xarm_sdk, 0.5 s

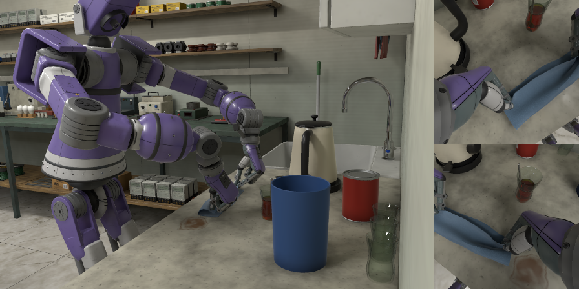R 426 -52 25, -55 30 -78, 84 17 -52, 0, tips 10 44 123, 18 50 125, 6 45 63, -10 43 55. L 415 162 24, -54 -20 -81, -84 10 54, 0, tips 15 -34 125, 17 -47 124, 6 -45 62, -10 -43 56. Camera 888 -1010 415, -42 89 -20, 91 42 -4
right.set_servo_cartesian([426.1, -52.2, 25.2, -146.4, -20.0, 88.7])
right.set_gripper_position(0)
right.move_thumb(10.5, 43.5, 123.2)
right.move_index(17.6, 50.2, 125.4)
right.move_middle(6.4, 44.9, 62.8)
right.move_ring(-10.0, 43.0, 55.5)
left.set_servo_cartesian([415.3, 162.3, 23.8, 146.7, -12.8, -88.2])
left.set_gripper_position(0)
left.move_thumb(15.0, -34.2, 125.3)
left.move_index(17.3, -46.9, 124.2)
left.move_middle(6.5, -45.2, 62.5)
left.move_ring(-10.0, -43.0, 55.6)

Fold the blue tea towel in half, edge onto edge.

right.set_servo_cartesian([427.1, -53.2, 22.1, -146.5, -19.9, 88.7])
right.set_gripper_position(4)
right.move_thumb(17.4, 64.4, 115.2)
right.move_index(21.7, 27.6, 114.1)
right.move_middle(6.4, 44.6, 62.6)
right.move_ring(-10.0, 42.2, 56.1)
left.set_servo_cartesian([416.0, 162.6, 21.5, 146.8, -12.7, -88.2])
left.move_thumb(17.8, -60.0, 115.2)
left.move_index(22.1, -26.0, 113.3)
left.move_middle(6.5, -44.9, 63.1)
left.move_ring(-9.9, -42.3, 56.1)
